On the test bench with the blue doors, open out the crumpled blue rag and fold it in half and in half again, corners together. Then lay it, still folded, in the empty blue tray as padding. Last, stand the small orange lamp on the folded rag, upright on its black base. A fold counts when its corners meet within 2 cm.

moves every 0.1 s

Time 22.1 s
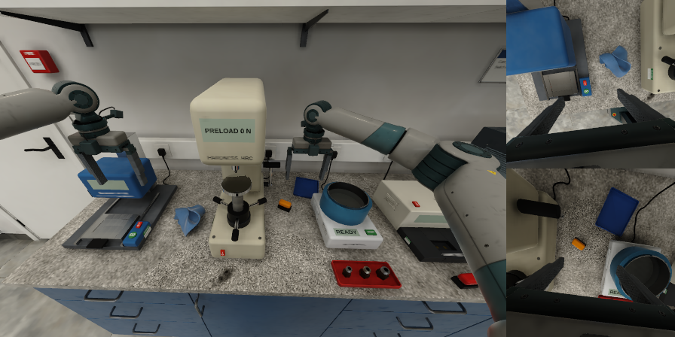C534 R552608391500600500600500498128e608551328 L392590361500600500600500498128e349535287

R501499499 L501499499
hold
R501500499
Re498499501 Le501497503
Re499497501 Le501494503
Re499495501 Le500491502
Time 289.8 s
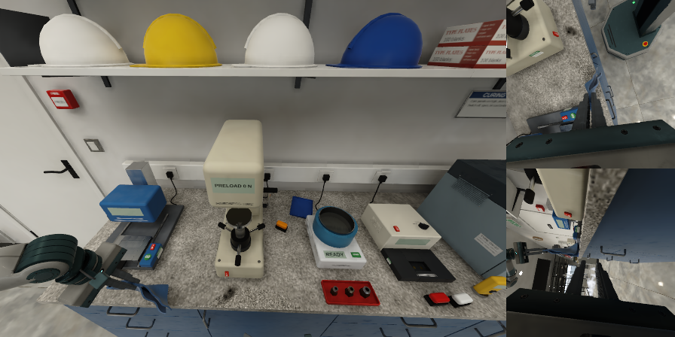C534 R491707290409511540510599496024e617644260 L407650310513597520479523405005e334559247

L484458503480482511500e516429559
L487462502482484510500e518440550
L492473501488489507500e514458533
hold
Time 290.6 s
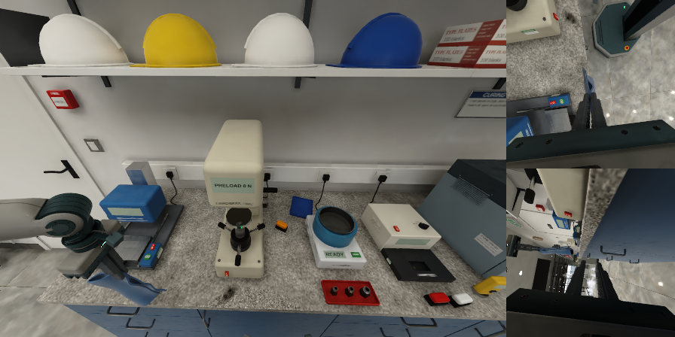C534 R491707290409511540510599496024e617644260 L402637311499600500497500400005e339538264

hold
hold
hold
hold
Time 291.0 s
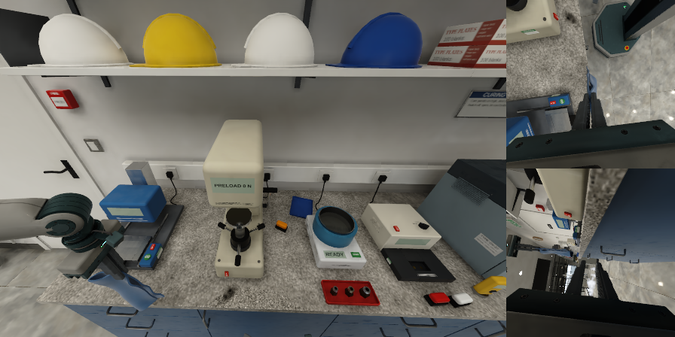C534 R491707290409511540510599496024e617644260 L402637311499600500497500400005e339538264

hold
hold
hold
hold
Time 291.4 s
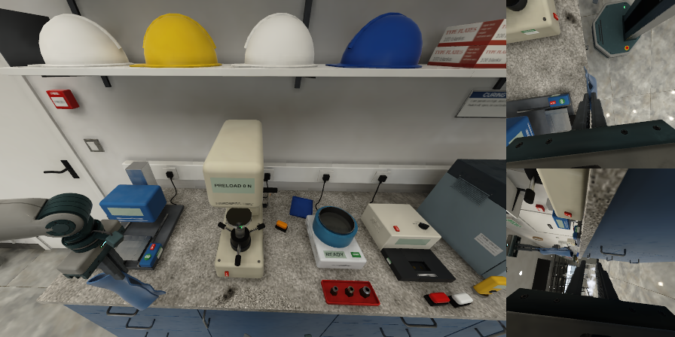C534 R491707290409511540510599496024e617644260 L402637311499600500497500400005e339538264

hold
hold
hold
hold
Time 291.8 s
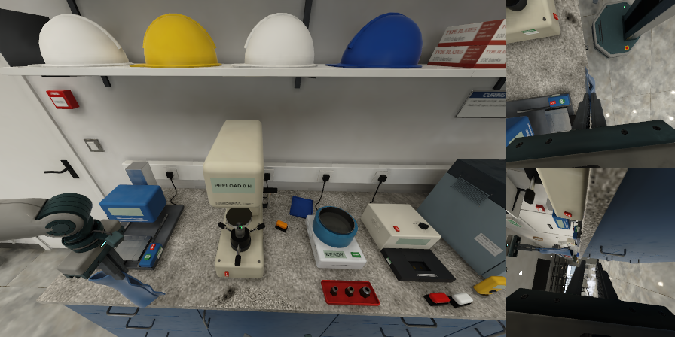C534 R491707290409511540510599496024e617644260 L402637311499600500497500400005e339538264

hold
hold
hold
hold
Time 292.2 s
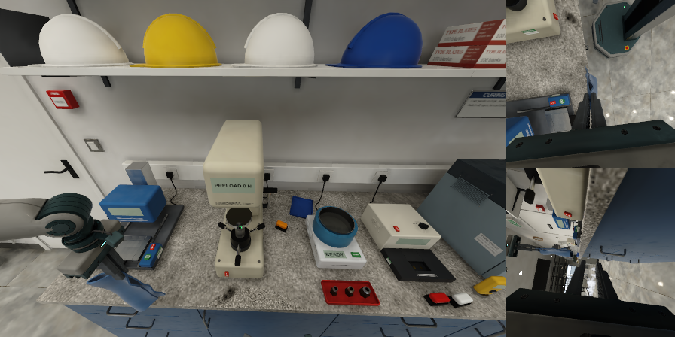C534 R491707290409511540510599496024e617644260 L402637311499600500497500400005e339538264

hold
hold
hold
hold
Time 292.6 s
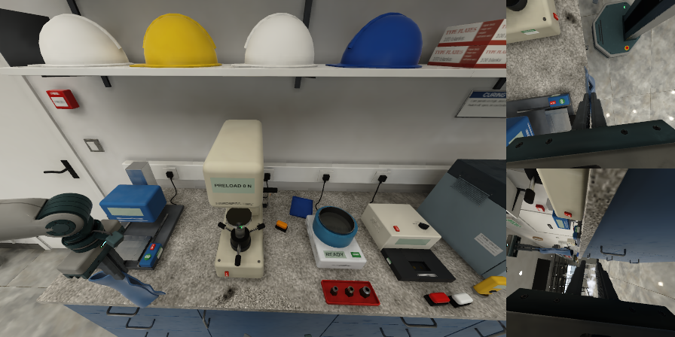C534 R491707290409511540510599496024e617644260 L402637311499600500497500400005e339538264

hold
hold
hold
hold
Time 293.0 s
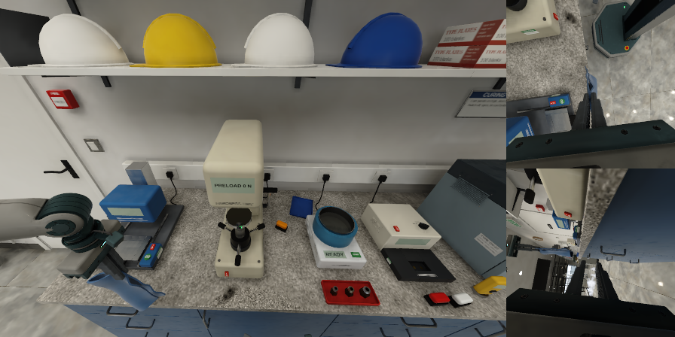C534 R491707290409511540510599496024e617644260 L402637311499600500497500400005e339538264

L500499487
L500499480
L501499499
L502499521
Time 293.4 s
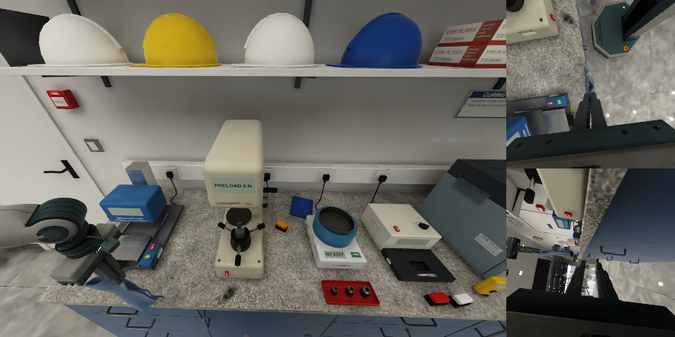C534 R492707290409511540510599496024e617644261 L402637309500600501497501400005e337541261

L501499511
L502499488
L501499493e497506493
L501498511e506491513
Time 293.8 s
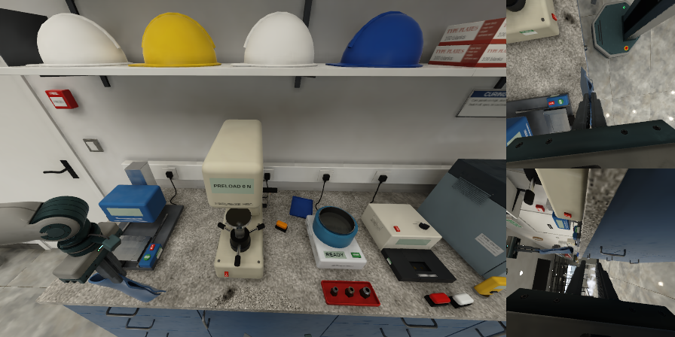C534 R491707290409510540510599496024e616644260 L402637309500600500497500400005e338539262

L500498504e504493510
L501499483e495512487
L502499483
L501499497
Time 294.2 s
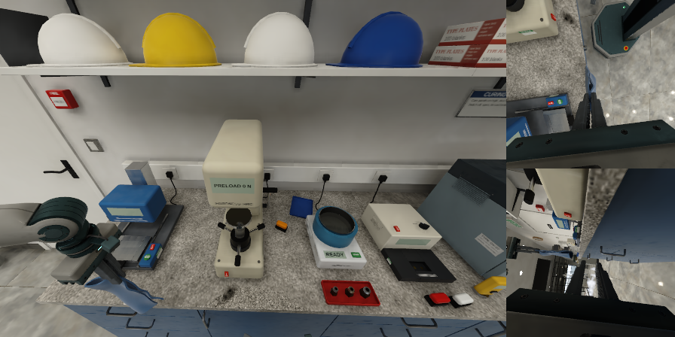C534 R491707290409510540510599496024e617644260 L402637308500600501497501400005e337539261

L501499509
hold
L502499505
hold
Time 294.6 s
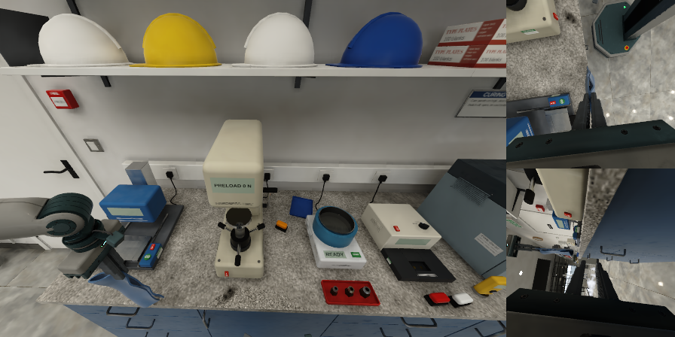C534 R491707290409511540510599495024e617644260 L402637311499600500497500400005e339536264

hold
hold
hold
hold
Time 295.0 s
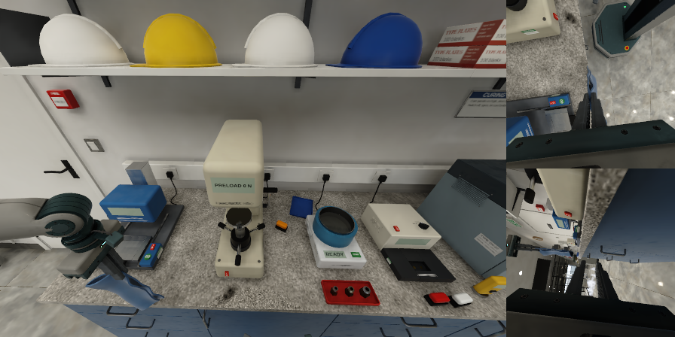C534 R491707290409511540510599496024e617644260 L402637311499600500497500400005e339537265

hold
hold
hold
hold
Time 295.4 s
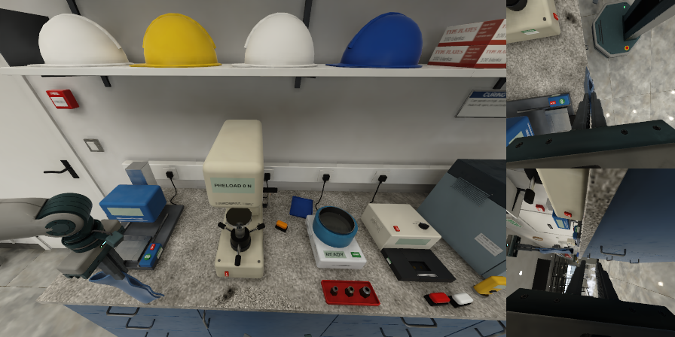C534 R491707290409511540510599496024e617644260 L402637311499600500497500400005e339536264

hold
hold
hold
hold
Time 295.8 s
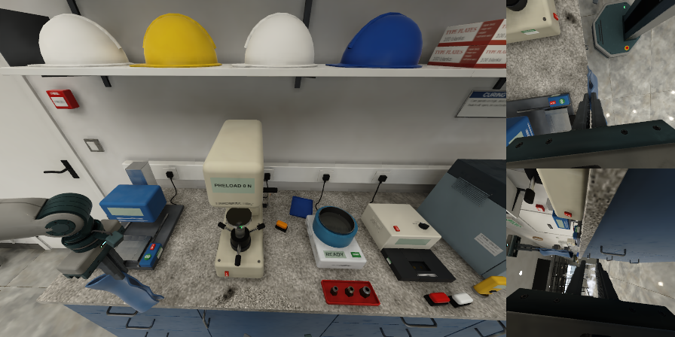C534 R491707290409511540510599496024e617644260 L402637311499600500497500400005e339537264

hold
hold
hold
hold
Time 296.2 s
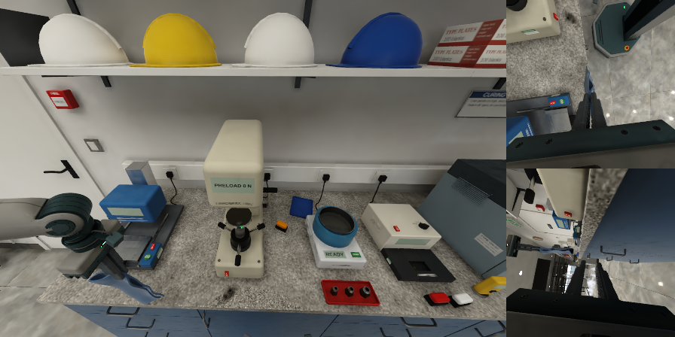C534 R491707290409511540510599496024e617644260 L402637311499600500497500400005e339536264

hold
hold
hold
hold
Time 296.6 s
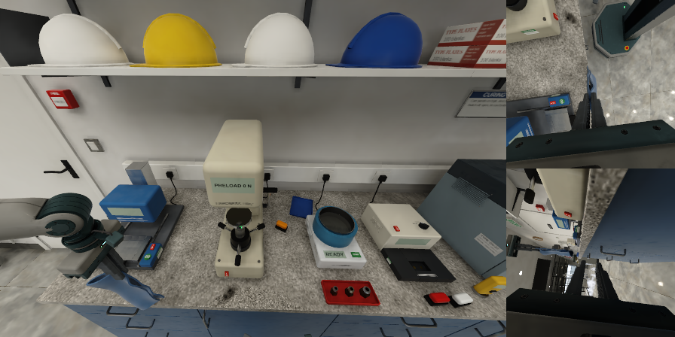C534 R491707290409511540510599496024e617644260 L402637311499600500497500400005e339537264

hold
hold
hold
hold
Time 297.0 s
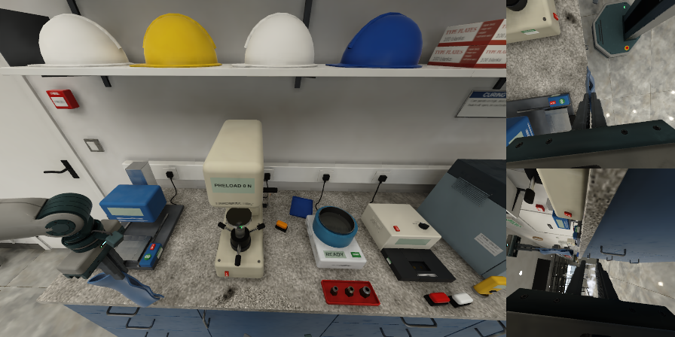C534 R491707290409511540510599496024e617644260 L402637311499600500497500400005e339537264

hold
hold
hold
hold
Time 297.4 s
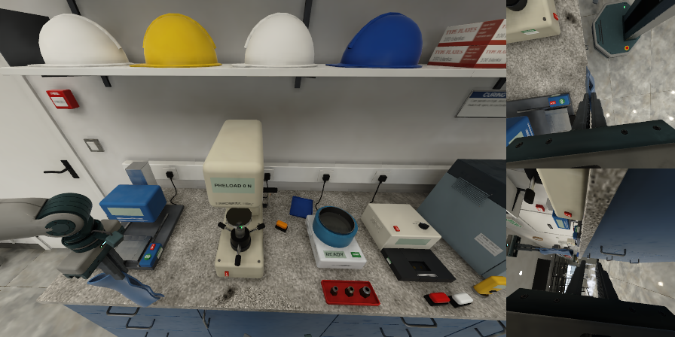C534 R491707290409511540510599496024e617644260 L402637311499600500497500400005e339537264

hold
hold
hold
hold
